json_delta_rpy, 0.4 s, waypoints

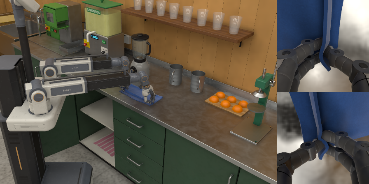R 772 99 924, 26 20 -94, 67 66 32, 0, tips 0 -6 142, 12 6 145, -12 7 145. L 573 283 927, -3 3 -100, -71 -70 0, 0, tips 0 7 146, 12 -4 147, -12 -3 147. Camera 628 -1809 2073, 2 87 -49, 100 -2 1

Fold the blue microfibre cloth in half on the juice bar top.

{"right": {"position": {"x": -0.7, "y": -0.6, "z": -5.9}, "rotation": {"roll": 0.5, "pitch": -0.5, "yaw": 0.2}, "thumb": {"thumb_x": 0.0, "thumb_y": 14.3, "thumb_z": -8.0}, "index": {"index_x": 0.0, "index_y": -12.6, "index_z": -5.9}, "middle": {"middle_x": 0.0, "middle_y": -12.8, "middle_z": -6.9}}, "left": {"position": {"x": -1.2, "y": -0.6, "z": -5.7}, "rotation": {"roll": 0.5, "pitch": -0.1, "yaw": -0.5}, "thumb": {"thumb_x": 0.0, "thumb_y": -23.3, "thumb_z": -13.5}, "index": {"index_x": 0.0, "index_y": 19.8, "index_z": -10.8}, "middle": {"middle_x": 0.0, "middle_y": 18.5, "middle_z": -10.1}}}
